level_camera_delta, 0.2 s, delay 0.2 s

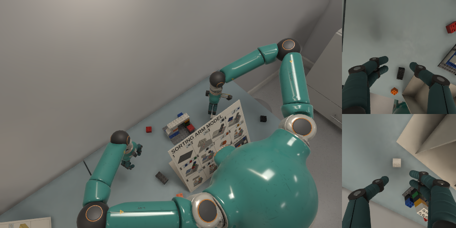R 137 1001 625, -1 100 0, -25 0 -97, 44, tips 0 -31 145, 12 30 146, -12 30 146. L -265 977 338, 0 100 1, 56 -1 83, 46, tips 0 32 146, 12 -31 147, -12 -31 147. Base. Camera 1932, -8 86 51, 100 9 0

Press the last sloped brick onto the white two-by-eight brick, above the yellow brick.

R512557504499506499500t500500500i500500500m500500500 L500502500500500500499t500500500i500501500m500500500 B500500500
